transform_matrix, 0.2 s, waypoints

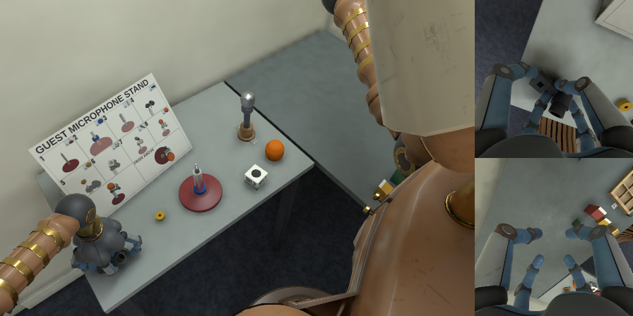R 120 -760 268, 0 0 -100, 31 95 0, 70, tips 0 -45 179, 45 0 179, 0 45 179, -45 0 179. L 600 245 22, 0 0 -100, 89 -45 0, 15, tips 0 16 179, 55 0 179, 0 -18 179, -56 0 179. Camera 103 276 973, 39 -45 -80, -75 -66 0
right matrix: -0.951 0.308 0.001 0.120 0.308 0.951 0.002 -0.760 -0.001 0.003 -1.000 0.268; gripper: 0.070; thumb: 0.000 -0.045 0.179; index: 0.045 0.000 0.179; middle: 0.000 0.045 0.179; ring: -0.045 0.000 0.179
left matrix: 0.447 0.895 -0.001 0.600 0.895 -0.447 0.002 0.245 0.001 -0.001 -1.000 0.022; gripper: 0.015; thumb: 0.000 0.016 0.179; index: 0.055 0.000 0.179; middle: 0.000 -0.018 0.179; ring: -0.056 0.000 0.179

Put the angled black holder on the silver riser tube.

right matrix: -0.951 0.308 0.002 0.120 0.308 0.951 0.003 -0.760 -0.001 0.003 -1.000 0.268; index: 0.044 0.000 0.179
left matrix: 0.446 0.895 0.000 0.600 0.895 -0.446 0.002 0.245 0.002 -0.001 -1.000 0.022; gripper: 0.000; thumb: 0.000 0.013 0.178; index: 0.053 0.000 0.178; middle: 0.000 -0.012 0.178; ring: -0.052 0.000 0.178
